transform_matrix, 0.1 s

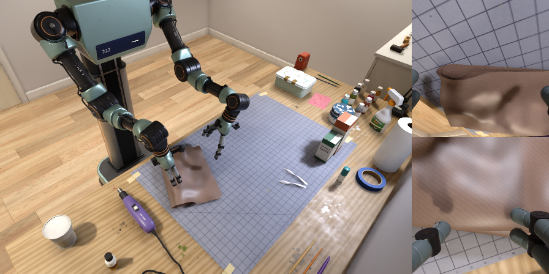R 585 -132 80, 9 18 -98, 96 -27 4, 60, tips 0 -39 146, 12 38 147, -12 38 147. L 569 104 76, -19 -38 -91, 90 -44 0, 124, tips 0 71 146, 12 -69 147, -12 -71 147. Camera 1114 -515 916, -49 52 -70, 70 71 4
right matrix: 0.259 0.961 0.095 0.585 0.945 -0.272 0.180 -0.132 0.199 0.043 -0.979 0.080; gripper: 0.060; thumb: 0.000 -0.039 0.146; index: 0.012 0.038 0.147; middle: -0.012 0.038 0.147
left matrix: 0.397 0.898 -0.190 0.569 0.813 -0.441 -0.380 0.104 -0.425 -0.004 -0.905 0.076; gripper: 0.124; thumb: 0.000 0.071 0.146; index: 0.012 -0.069 0.147; middle: -0.012 -0.071 0.147

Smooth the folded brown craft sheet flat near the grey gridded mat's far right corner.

right matrix: 0.259 0.961 0.095 0.585 0.945 -0.272 0.180 -0.131 0.199 0.043 -0.979 0.076
left matrix: 0.397 0.898 -0.191 0.569 0.813 -0.441 -0.381 0.104 -0.426 -0.004 -0.905 0.076; thumb: 0.000 0.071 0.145; index: 0.012 -0.070 0.147; middle: -0.012 -0.070 0.146
